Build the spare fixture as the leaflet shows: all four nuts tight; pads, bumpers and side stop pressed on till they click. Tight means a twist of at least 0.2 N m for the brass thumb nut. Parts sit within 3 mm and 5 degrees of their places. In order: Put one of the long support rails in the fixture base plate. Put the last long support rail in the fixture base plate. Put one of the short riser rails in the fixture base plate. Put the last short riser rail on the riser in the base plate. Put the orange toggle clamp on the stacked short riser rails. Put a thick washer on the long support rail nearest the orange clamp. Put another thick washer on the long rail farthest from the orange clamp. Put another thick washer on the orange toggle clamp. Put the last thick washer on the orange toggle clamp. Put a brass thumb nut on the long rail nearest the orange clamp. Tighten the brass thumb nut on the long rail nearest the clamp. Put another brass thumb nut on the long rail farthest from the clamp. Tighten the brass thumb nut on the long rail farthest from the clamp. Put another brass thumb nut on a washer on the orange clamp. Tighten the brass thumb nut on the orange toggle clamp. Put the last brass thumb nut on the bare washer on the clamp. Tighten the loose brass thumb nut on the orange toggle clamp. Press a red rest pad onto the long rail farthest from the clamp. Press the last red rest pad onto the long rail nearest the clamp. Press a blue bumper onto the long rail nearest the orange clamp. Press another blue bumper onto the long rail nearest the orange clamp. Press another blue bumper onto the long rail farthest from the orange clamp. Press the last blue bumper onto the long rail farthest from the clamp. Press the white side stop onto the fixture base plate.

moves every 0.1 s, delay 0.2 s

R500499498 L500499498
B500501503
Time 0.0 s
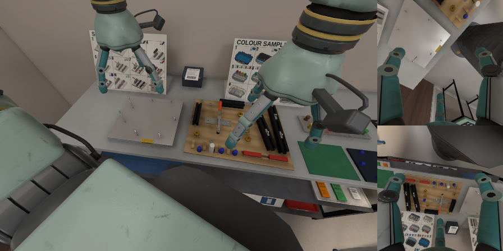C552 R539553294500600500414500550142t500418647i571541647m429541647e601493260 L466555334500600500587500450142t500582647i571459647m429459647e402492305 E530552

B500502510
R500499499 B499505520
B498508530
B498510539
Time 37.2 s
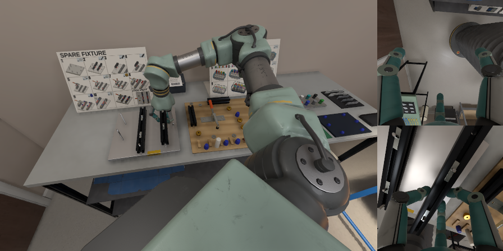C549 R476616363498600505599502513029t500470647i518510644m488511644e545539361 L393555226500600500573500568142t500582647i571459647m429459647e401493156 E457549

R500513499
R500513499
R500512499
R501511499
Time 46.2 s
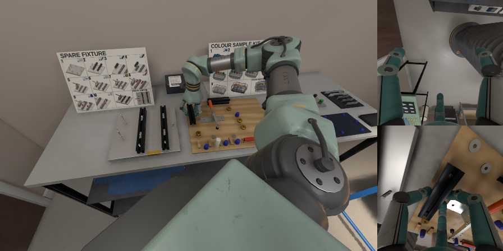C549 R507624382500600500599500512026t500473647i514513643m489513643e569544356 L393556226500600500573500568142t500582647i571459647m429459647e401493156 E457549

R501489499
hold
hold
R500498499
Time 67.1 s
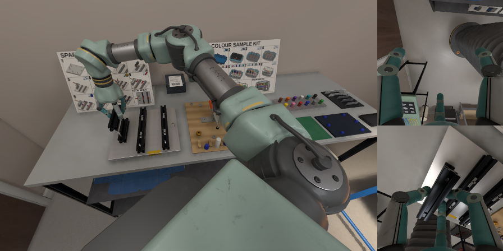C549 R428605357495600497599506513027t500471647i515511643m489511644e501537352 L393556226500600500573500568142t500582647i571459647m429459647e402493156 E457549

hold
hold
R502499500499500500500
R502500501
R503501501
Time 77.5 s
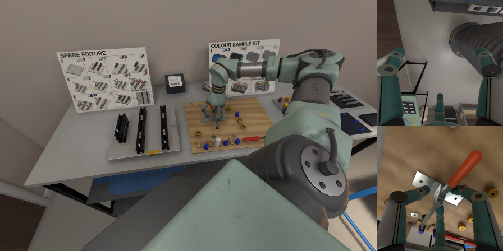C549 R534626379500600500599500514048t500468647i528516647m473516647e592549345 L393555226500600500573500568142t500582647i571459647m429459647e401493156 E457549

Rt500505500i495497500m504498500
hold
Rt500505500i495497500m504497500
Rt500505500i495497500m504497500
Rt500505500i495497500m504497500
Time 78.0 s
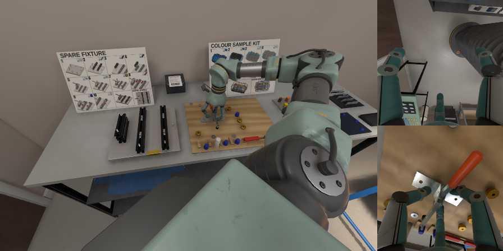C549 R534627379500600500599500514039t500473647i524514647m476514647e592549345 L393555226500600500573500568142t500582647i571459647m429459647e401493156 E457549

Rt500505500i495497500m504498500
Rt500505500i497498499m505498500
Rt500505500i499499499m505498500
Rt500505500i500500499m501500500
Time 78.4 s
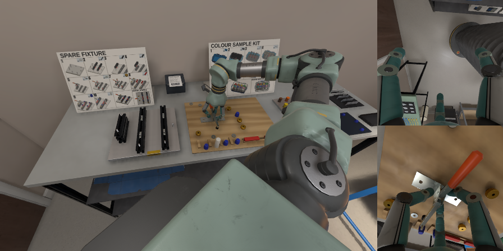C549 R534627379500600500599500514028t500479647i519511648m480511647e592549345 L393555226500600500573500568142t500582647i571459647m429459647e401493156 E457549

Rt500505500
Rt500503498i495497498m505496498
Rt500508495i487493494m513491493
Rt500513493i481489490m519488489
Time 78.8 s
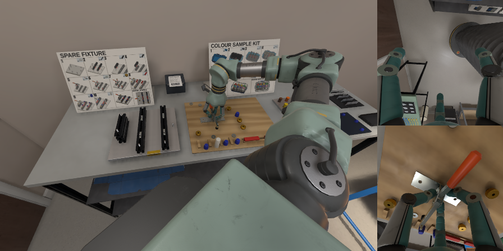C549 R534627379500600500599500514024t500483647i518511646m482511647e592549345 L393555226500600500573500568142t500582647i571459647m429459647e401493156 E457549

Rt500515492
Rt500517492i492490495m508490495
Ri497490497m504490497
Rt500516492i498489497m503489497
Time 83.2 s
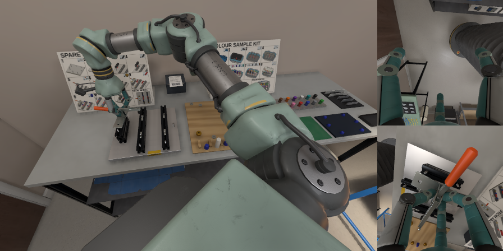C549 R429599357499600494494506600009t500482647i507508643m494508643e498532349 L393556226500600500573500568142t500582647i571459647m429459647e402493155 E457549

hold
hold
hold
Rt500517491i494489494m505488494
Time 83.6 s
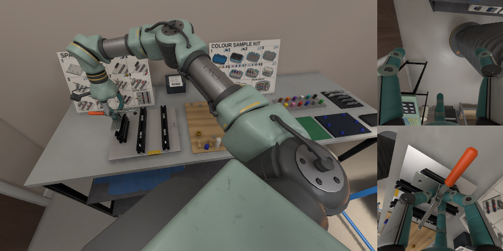C549 R426602356499600494485506599009t500482647i507508643m494508643e496533349 L393556226500600500573500568142t500582647i571459647m429459647e402493155 E457549

hold
R503498500
hold
hold
R503498500
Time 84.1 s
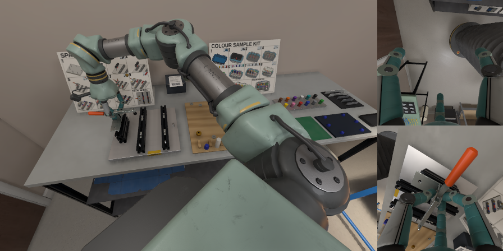C549 R426602356499600494485506599009t500482647i507507642m494507643e496533349 L393556226500600500573500568142t500582647i571459647m429459647e402493155 E457549

hold
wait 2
R501499500
R501500501499501501500
R502502501
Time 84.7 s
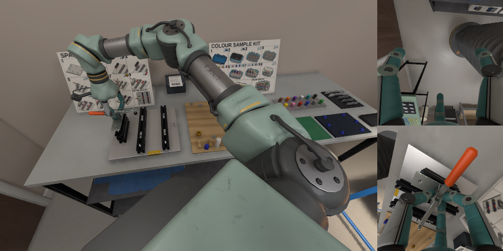C549 R426602357499600494485506599009t500482647i507507642m494507643e496533349 L393556226500600500573500568142t500582647i571459647m429459647e402493155 E457549

R502503501i495489495
R502505500
R502506500
R502505499
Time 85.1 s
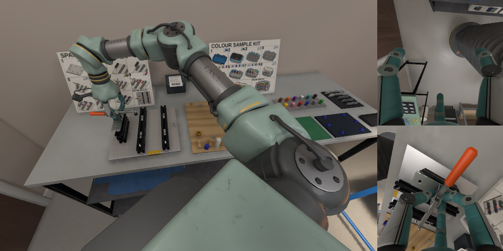C549 R426603357498600493486507599009t500482647i507507643m494507642e497534349 L393556226500600500573500568142t500582647i571459647m429459647e402493155 E457549

R502504500
hold
hold
hold
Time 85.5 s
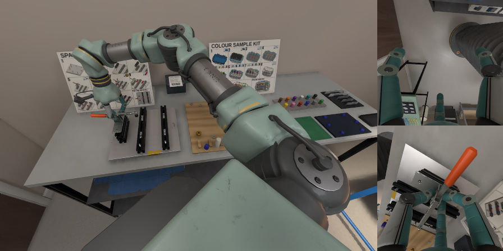C549 R426606357498600493486507599009t500482647i507507643m494507643e497536350 L393556226500600500573500568142t500582647i571459647m429459647e402493155 E457549

R502502499m504488495
R502506499499500500500
R502508499
R502506500
R502503500
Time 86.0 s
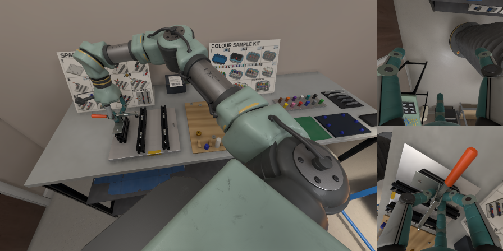C549 R426607357498600493485507599009t500482647i507507643m494507643e496537350 L393556226500600500573500568142t500582647i571459647m429459647e402493155 E457549

R502501499t500514493i496494496m503491496
Rt500505498i499497499m501497499
Rt500499500i501500500m499500500
Rt500498500i502501500m498501500
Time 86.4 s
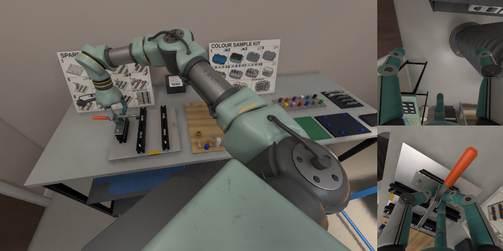C549 R426609357498600492486508599009t500481647i507507642m494507642e496538350 L393556226500600500573500568142t500582647i571459647m429459647e402493156 E457549

Rt500497500i503502500m497502500
Rt500496499i504502500m496502500
Rt500491500i513505503m486506503
Rt500493499i513505503m486505503
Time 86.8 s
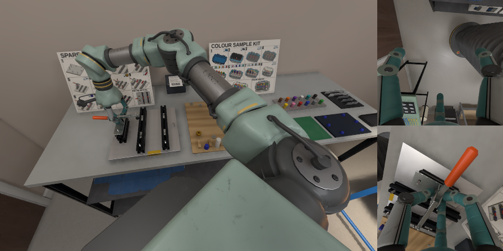C549 R426610357498600492486508599014t500479647i509509643m492509643e496538350 L393556226500600500573500568142t500582647i571459647m429459647e402493156 E457549

Rt500496500i511504503m488504503
hold
Ri503501501
R502496500i502500501m498500501
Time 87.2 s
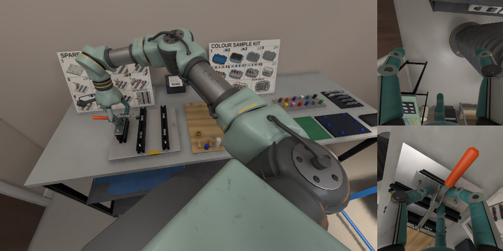C549 R426610357498600492485508599037t500471647i521514645m479514645e496538350 L393556226500600500573500568142t500582647i571459647m429459647e402493156 E457549

R502493500
R502488500i501500500m499500500
R502486499
R502487500
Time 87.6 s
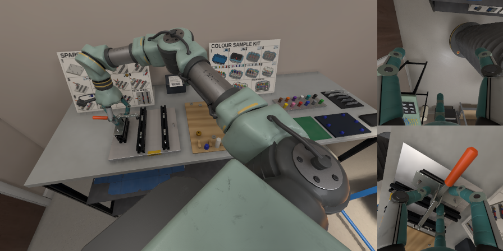C549 R426609357498600492486508599042t500471647i525514647m475514647e496538350 L393556226500600500573500568142t500582647i571459647m429459647e402493156 E457549

R502490500
R502494500
hold
hold
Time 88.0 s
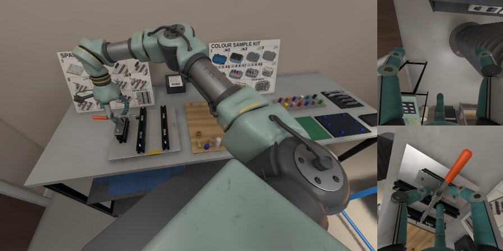C549 R427605357498600492485508599042t500471647i525514647m475514646e497535350 L393556226500600500573500568142t500582647i571459647m429459647e402493156 E457549

hold
Rt500498501i503502501m498501501
Rt500485504i513508504m487508504
Rt500469504i529517504m470517504
Rt500460500i538522500m461522500
Rt500466496i533519496m467519496
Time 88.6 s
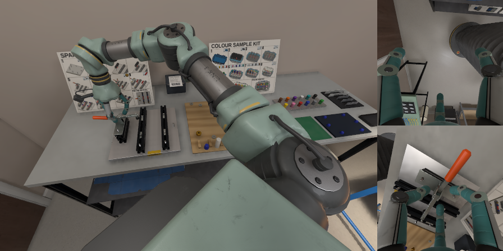C549 R427604357498600492486508599052t500466649i529517648m471517648e497535350 L393556226500600500573500568142t500582647i571459647m429459647e402493156 E457549

Rt500479496i519511495m481511495
Rt500488497
hold
hold
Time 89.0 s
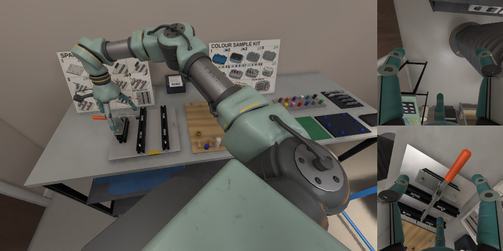C549 R427604357498600492486508599142t500420647i569540647m430540647e497535350 L393556226500600500573500568142t500582647i571459647m429459647e402493156 E457549

Rt500501500
R503494501500501500500t500511500i493496500m507496500
R507486503501502500500t500513500i489494500m511494500
R516480509501504500500t500511500i490494500m510494500
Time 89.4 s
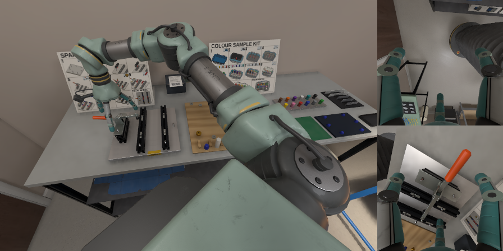C549 R427604357498600492486508599142t500417646i571541646m429541647e497535350 L393556226500600500573500568142t500582647i571459647m429459647e402493156 E457549

R528481517501506500500t500508500i491494500m509495500
R540486525501507500500t500506500i490494500m510495500
R549492531501508500500t500505500i490494500m510495500
R553499533501508500500t500505500i490495500m509494500
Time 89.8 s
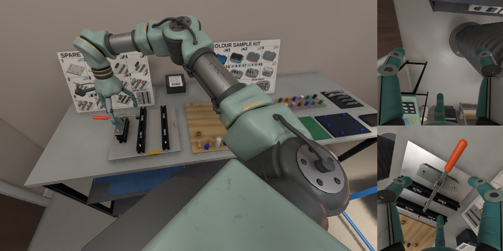C549 R431599360498600493490507599120t500432647i558534647m441534647e502531351 L393556226500600500573500568142t500582647i571459647m429459647e402493156 E457549

R555504534501508499500t500507500i490494500m510494500
R555509534501508499500t500508500i490494500m510494500
R554511535501508499500t500509500i490494497m510494498
R553512534502508499500t500509500i490494492m510494493
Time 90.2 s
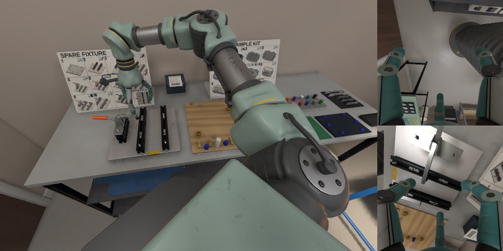C549 R451598374498600495501505600092t500441647i544525647m455526647e522530358 L393556226500600500573500568142t500582647i571459647m429459647e401493155 E457549

R553514535502508499500t500508500i489494488m510494489
R553516533501508499500t500508499i490494489m511494488
R554518533501508499500t500512492i490495493m510494492
R553519532501507499500t500512489i492495497m509495496
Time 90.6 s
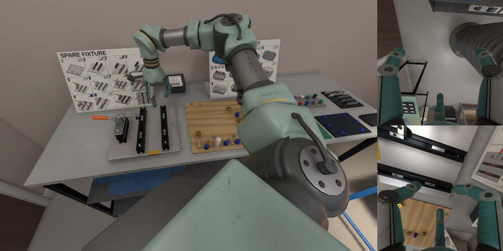C549 R471604387498600497512503599063t500452647i530517637m469518638e537534360 L393556226500600500573500568142t500582647i571459647m429459647e401493155 E457549

R552519532502507499500t500512488i496498499m503498499
R549520531502507499500t500511493i497498500m503498500
R546521529502508499500t500508496m502499500
R539522525501507499500t500506499
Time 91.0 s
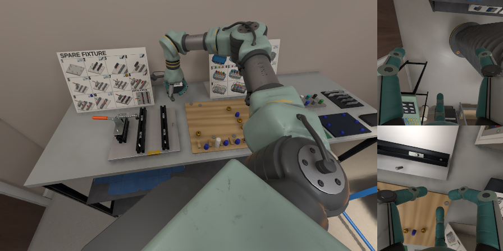C549 R490611399499600498521502598040t500468634i522513632m477513632e548539360 L393556226500600500573500568142t500582647i571459647m429459647e401493155 E457549

R532521519501506500500t500498502i497499499m503499499
R523519513501505500500t500501500i489494494m511494494
R515516508501504500500t500503499i501500500m500500501
R508511504501503499500t500504499i503502502m497501502
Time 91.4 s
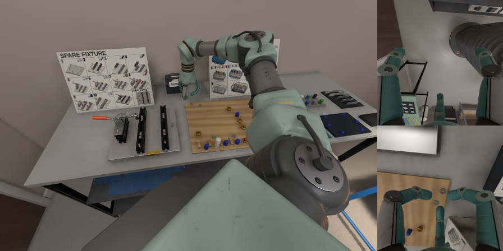C549 R502618407500600499528501596033t500474633i520512632m480512632e552543360 L393556226500600500573500568142t500582647i571459647m429459647e401493155 E457549

Rm495503503
hold
hold
hold
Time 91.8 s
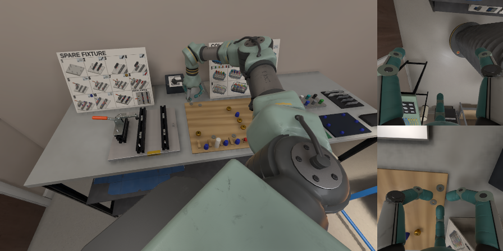C549 R506624410500600500532500595030t500476633i520512633m480511633e553546360 L393556226500600500573500568142t500582647i571459647m429459647e401493155 E457549

R501499499
R501500499
R500505499
R500511498
R500518498
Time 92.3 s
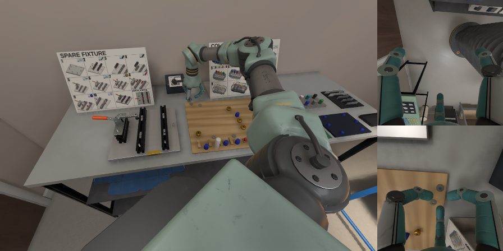C549 R506624410500600500532500595031t500477633i520512633m480512633e553546360 L393556226500600500573500568142t500582647i571459647m429459647e401493156 E457549

R500521498
R500519499500500501500
R500516499
R501510499
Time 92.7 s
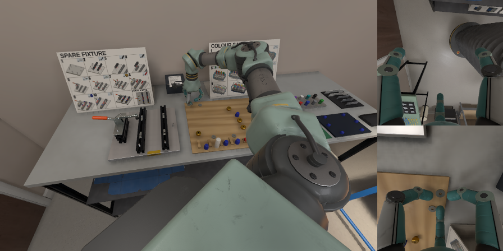C549 R506632410500600500532500595031t500477633i520512633m480512633e552550361 L393556226500600500573500568142t500582647i571459647m429459647e401493155 E457549

R500505499
R500501499
hold
Ri501500500
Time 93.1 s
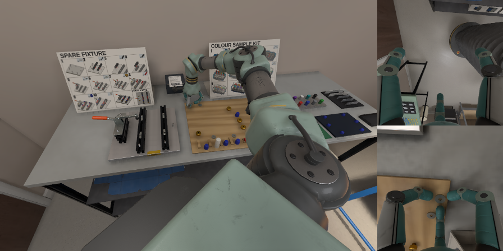C549 R506635410500600500532500595030t500477633i520512633m480512633e551552361 L393556226500600500573500568142t500582647i571459647m429459647e401493156 E457549

Rt500506500i496497500m504497500
hold
Ri496497500m504498500
Rt500503500i496497500m504498500
Rt500503500i496498500m504498500
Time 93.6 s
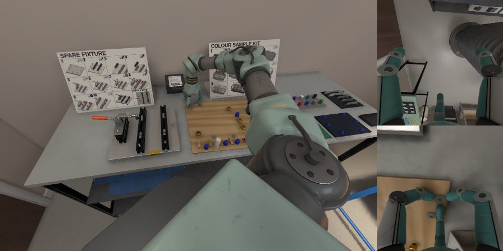C549 R506635410499600500532500595023t500481633i517510633m483510632e551552361 L393556226500600500573500568142t500582647i571459647m429459647e401493156 E457549

Rt500503500i496498500m504498500
Rt500504500i496498500m504498500
R501500499t500500499i498499499m502499499
Rt500502497i495497496m505497496
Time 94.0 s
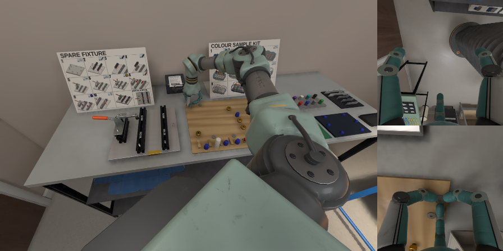C549 R506635410499600500532500595015t500484633i513508633m486508633e551552361 L393556226500600500573500568142t500582647i571459647m429459647e401493156 E457549

hold
R501499499i496498497m504498497
R501497499
R501493499t500503499
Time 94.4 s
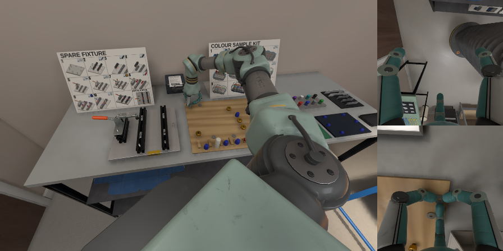C549 R506635410499600500532500595015t500484632i513507632m487507632e551552361 L393556226500600500573500568142t500582647i571459647m429459647e401493156 E457549

R501490499
R500488499
R500487499
R500486499
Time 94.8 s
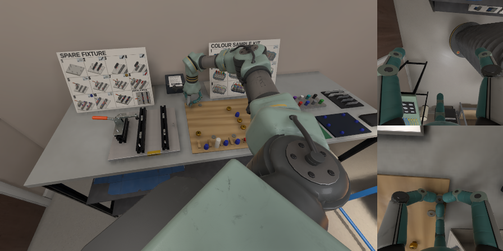C549 R506633410500600500532500595015t500484632i513507632m487508632e552550361 L393556226500600500573500568142t500582647i571459647m429459647e401493155 E457549

R501486499
R501485499
R501485498
R500488498
